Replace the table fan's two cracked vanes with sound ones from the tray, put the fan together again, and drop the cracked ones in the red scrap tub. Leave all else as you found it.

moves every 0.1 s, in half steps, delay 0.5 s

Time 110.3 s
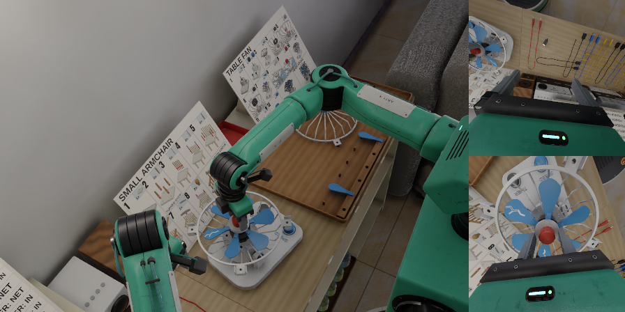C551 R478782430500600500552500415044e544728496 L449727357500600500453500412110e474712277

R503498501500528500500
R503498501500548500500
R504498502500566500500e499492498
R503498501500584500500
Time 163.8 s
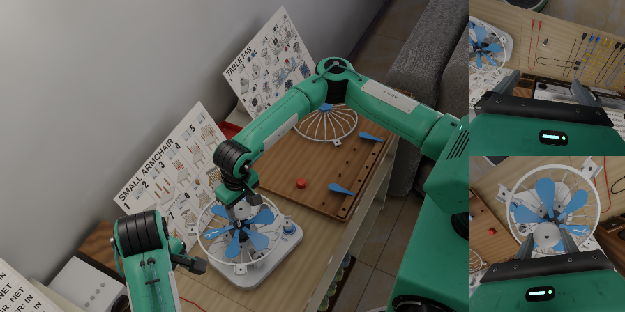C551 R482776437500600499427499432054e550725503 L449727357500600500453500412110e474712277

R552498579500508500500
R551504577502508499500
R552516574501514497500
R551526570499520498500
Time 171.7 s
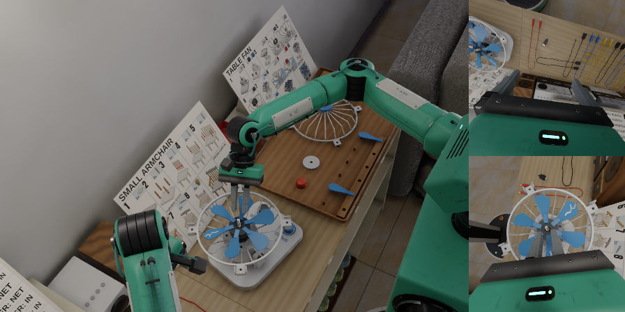C551 R479778435487582444403501524018e565739514 L449727357500600500453500412110e474713277

hold
R505498501
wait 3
R503502501
R503506501
R504510502
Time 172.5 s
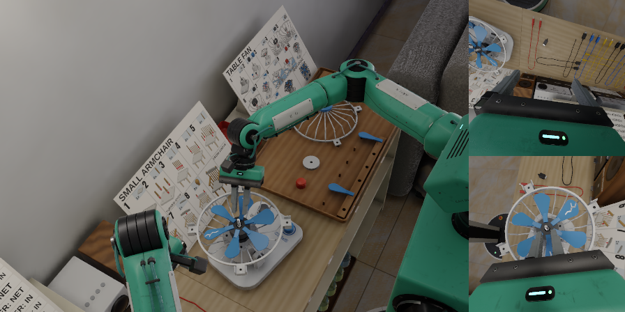C551 R479779435487582444403500524018e566740514 L449727357500600500453500412110e474713277

R502512503500498500500
R502518503
R503520501
R503518501
R503516501
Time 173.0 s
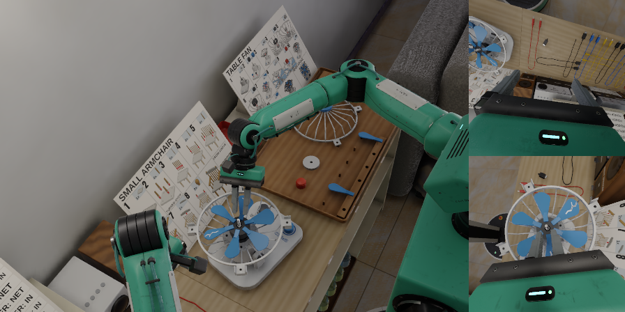C551 R479780435487582444403500524018e566741514 L449727357500600500453500412110e474713277

R503512501
R502508499
hold
hold
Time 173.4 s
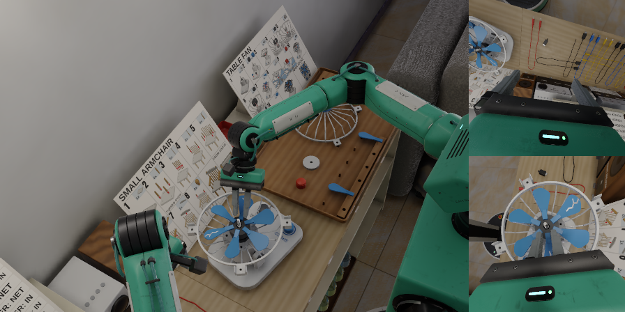C551 R479784435487582444403501523018e566743514 L449727357500600500453500412110e474713277

hold
R503498501499500503494
hold
R503498501500500500496
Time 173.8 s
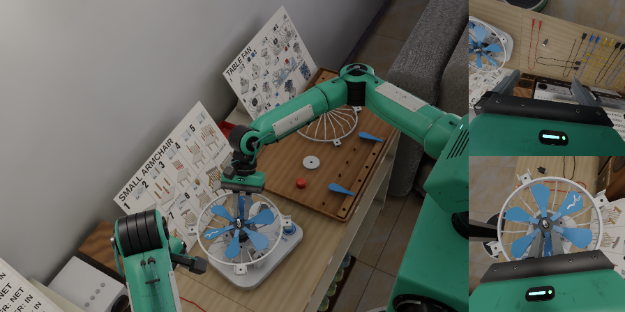C551 R479787435487582444403501523018e566744514 L449727357500600500453500412110e474713277

hold
R502500499500500500496
hold
hold
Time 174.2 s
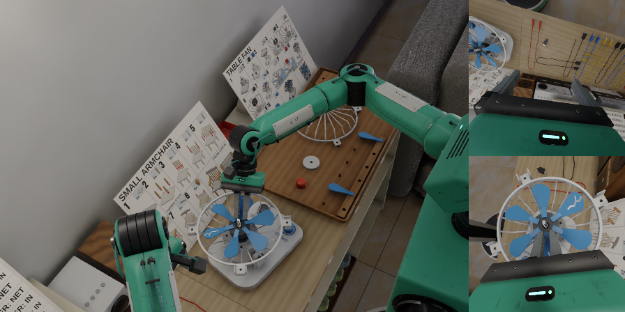C551 R479786435486582444403500523012e567744514 L449727357500600500453500412110e474713277

hold
hold
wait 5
R503498501
R503496501
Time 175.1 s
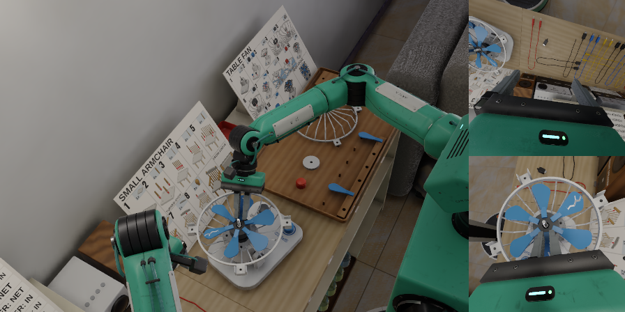C551 R479786435487582444403500523011e566744514 L449727357500600500453500412110e474713277

hold
R502494499
R502492499
R503490501
R503488501
R503488501
R503488501
R503488501
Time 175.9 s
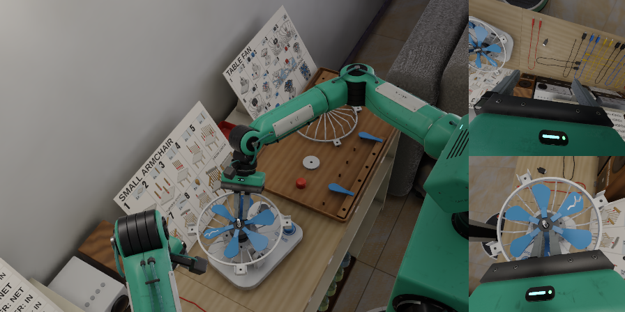C551 R479786435487582444403500523011e566744514 L449727357500600500453500412110e474713277

R503486501
R503484501
R503484501e495488499
R503484501
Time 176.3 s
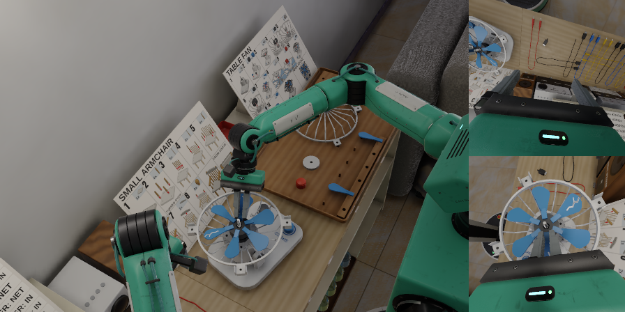C551 R479784435487582444403500523011e566743514 L449727357500600500453500412110e474713277

R503486498
R503488498
R503492501
hold
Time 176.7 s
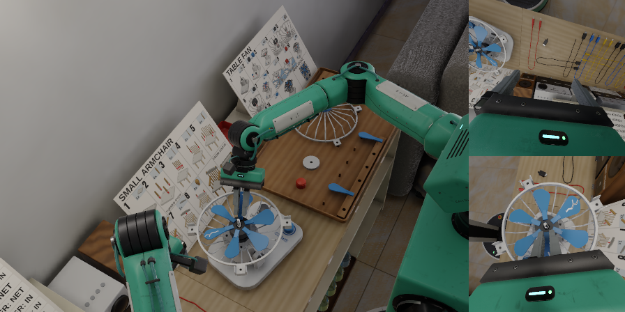C551 R479781435487582444403500523011e566741515 L449727357500600500453500412110e474713277

R503498501
hold
hold
R503490501
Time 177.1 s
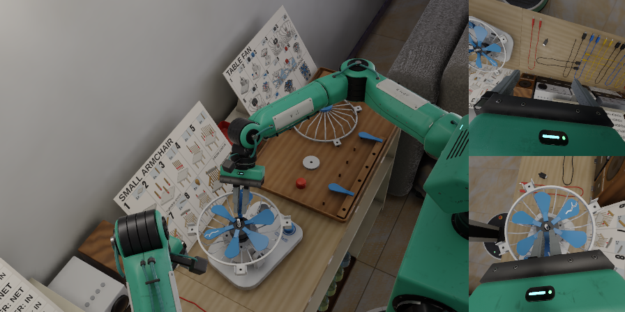C551 R479779435487582444403500523011e566740515 L449727357500600500453500412110e474713277

R503480501
R503468501
R508460502500498500500
R526466513500490500500
R545478527500482500500
R567490540500476500500
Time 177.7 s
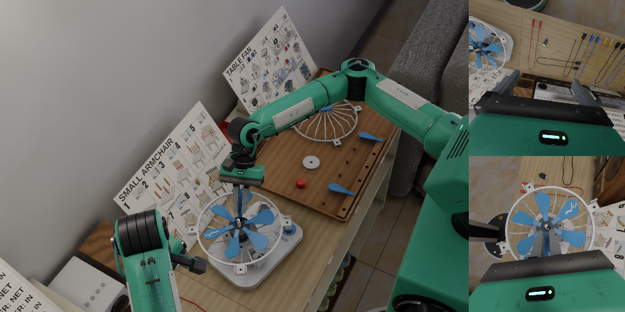C551 R479778435487582444403500523011e566739515 L449727357500600500453500412110e474713277

R582498547500470500500
R591504551499468498500
R591504551499466498500
R590502552499466498500e558500525
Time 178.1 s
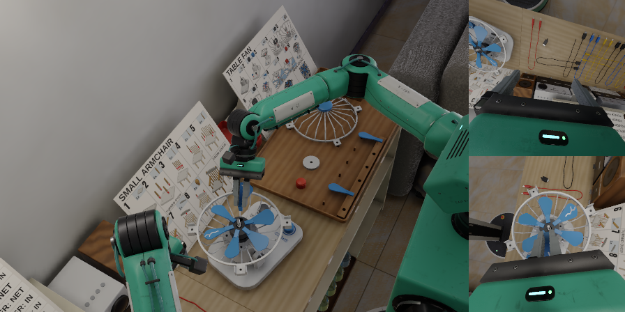C551 R482771437489582444402500519011e569736517 L449727357500600500453500412110e474713277

R591502554502466499500
R591506554502466499500
R590510552502466499500
R589520551501468497500
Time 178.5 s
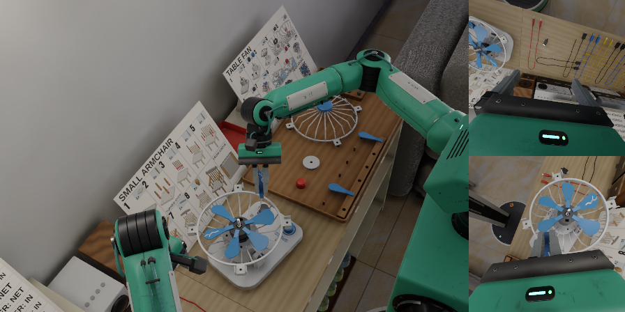C551 R499771447501582442400500498011e582738523 L449727357500600500453500412110e474713277

R586528550502468499500
R582538547500466500500e553506509
R580546547502466499500
R579550545503468501500
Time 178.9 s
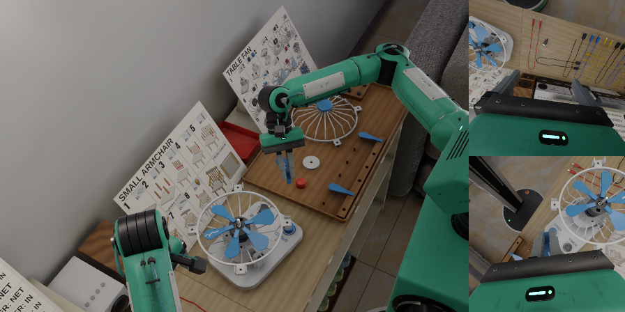C551 R515772457513582444403500476011e592738527 L449727357500600500453500412110e474713277

R578552543503468501500
R578548543503468501500
R578548543503468501500
R578548543501468502500
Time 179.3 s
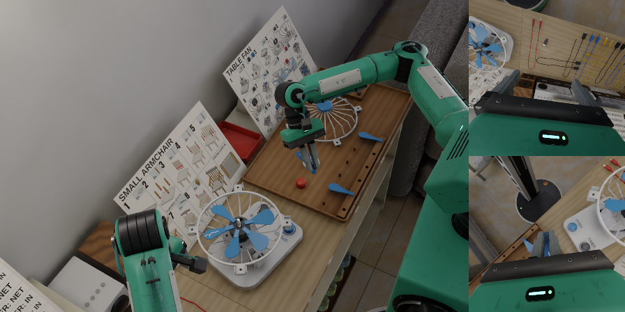C551 R535779469528582450413500451011e608740530 L449727357500600500453500412110e473713277

R576548544501468502500
R572554542503468501500
R565558537503470501500
R543560526502482499500e520502498
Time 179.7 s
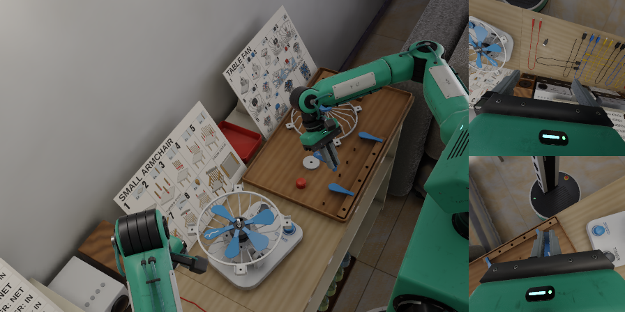C551 R549788477536583458424500435011e618742531 L449727357500600500453500412110e473713277

R523560512
R508556502
R502548499501500502500
R500534500
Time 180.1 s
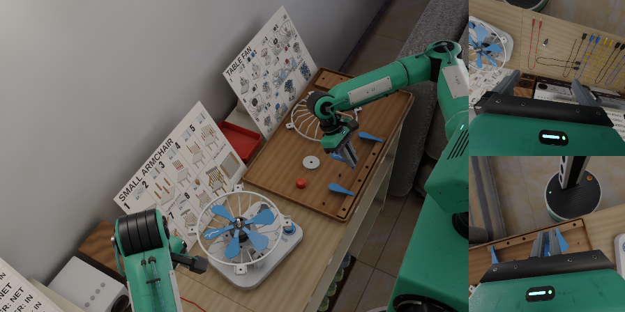C551 R567801488545584470444500417011e632743530 L449727357500600500453500412110e473713277

R502522499
hold
R501502497
hold
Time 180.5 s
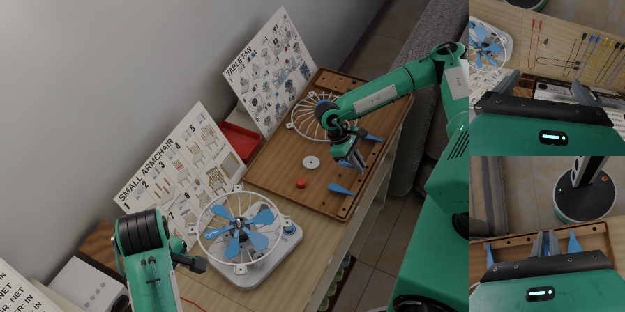C551 R571814491547584472449500414011e633745530 L449727357500600500453500412110e473713277

hold
hold
hold
hold
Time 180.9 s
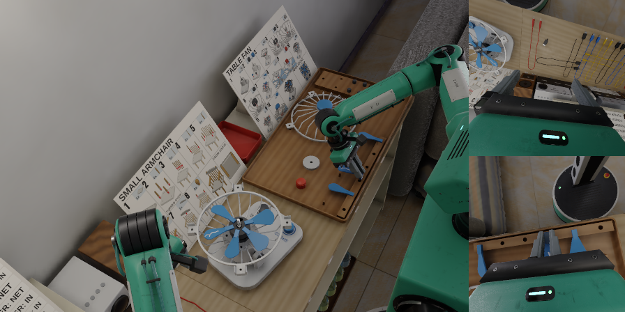C551 R571818491547584472449500414011e632746529 L449727357500600500453500412110e473713277

R499498498
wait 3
R502502499
R502504499
R500506500
R500508500
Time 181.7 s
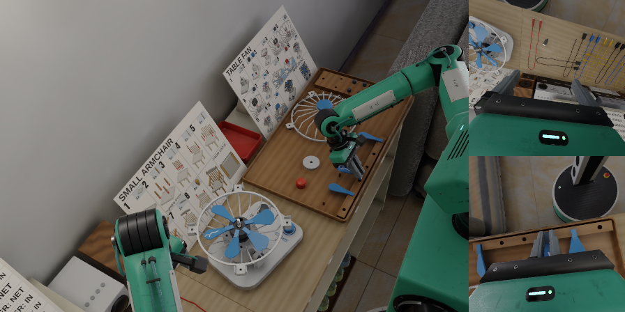C551 R571818490546584472449500414011e632746529 L449727357500600500453500412110e473713277

R500508500
R502508499
R502508499
hold
R502502499
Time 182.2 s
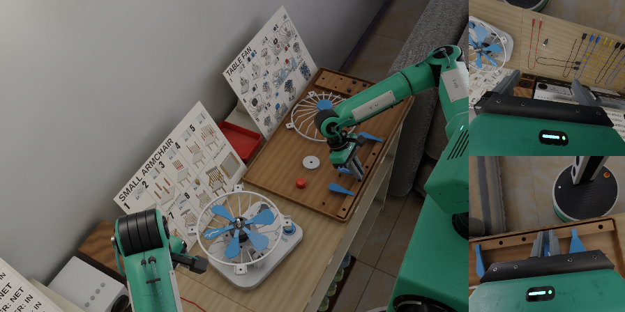C551 R571819491546584472449500414011e631747529 L449727357500600500453500412110e473713277

hold
hold
hold
hold
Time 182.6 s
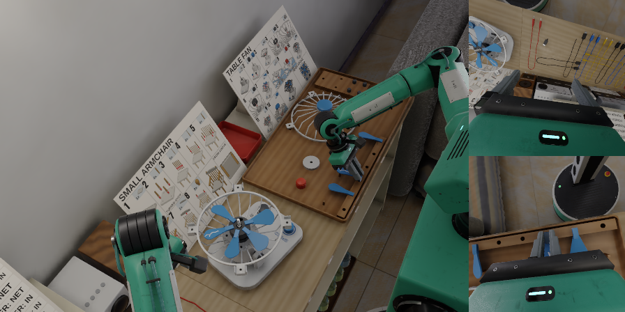C551 R571821491546584472449500414011e631747529 L449727357500600500453500412110e473713277

R502502499
R502504499
R502506499
R502506499
R502508499
R502506499
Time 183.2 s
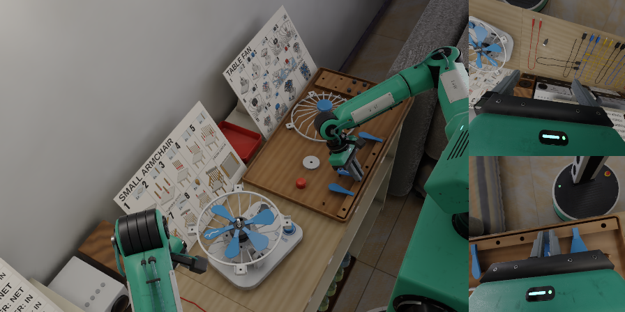C551 R571822491546584472449500414011e631748529 L449727357500600500453500412110e473713277

hold
R500500500
hold
hold
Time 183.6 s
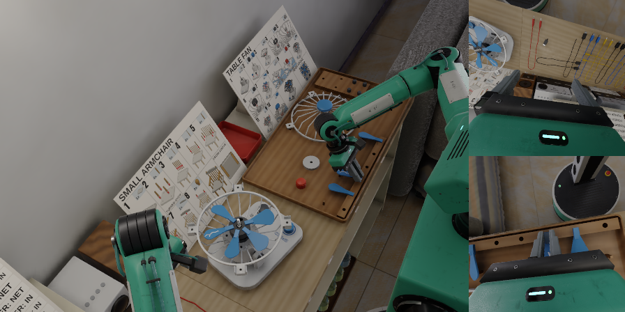C551 R571823491546584472449500414011e631748529 L449727357500600500453500412110e473713277

hold
R502498499500500500515
R502498499500500500509
hold
hold
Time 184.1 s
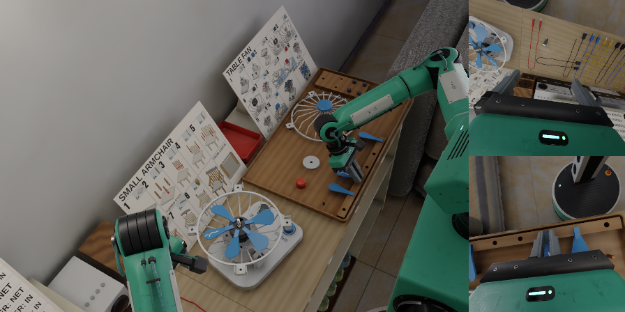C551 R571824491546584472449500414011e631748529 L449727357500600500453500412110e473713277

hold
hold
hold
hold
R502496499
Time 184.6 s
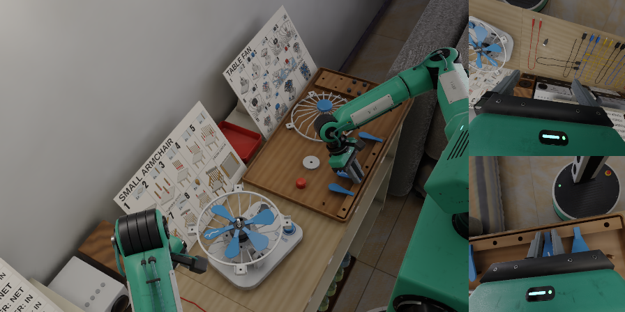C551 R571824491546584472449500414020e631748529 L449727357500600500453500412110e473713277

R502490499
R502482499
R502474499
R500470496
R497470490
R489478476499500498500
R479488464498500497500
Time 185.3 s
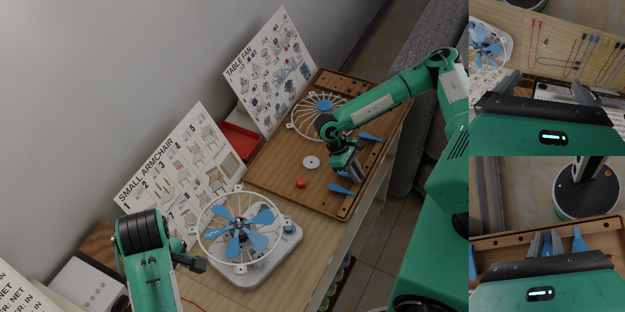C551 R571823491546584472449500414020e631748529 L449727357500600500453500412110e473713277

R474494455498500497500
R473498453498500497500
R479504459
R485508469499500498500e464510497
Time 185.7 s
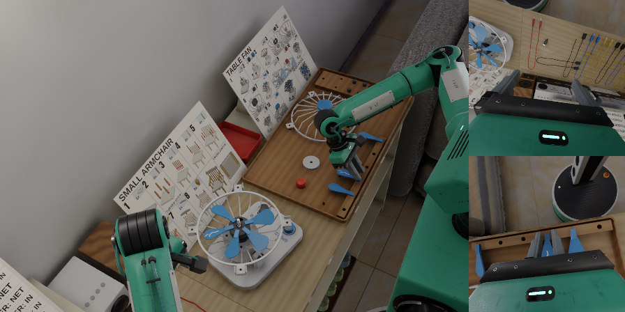C551 R570817489546584472449500414020e630747530 L449727357500600500453500412110e473713277

R495514482
R498518492
R502518499
R502512499
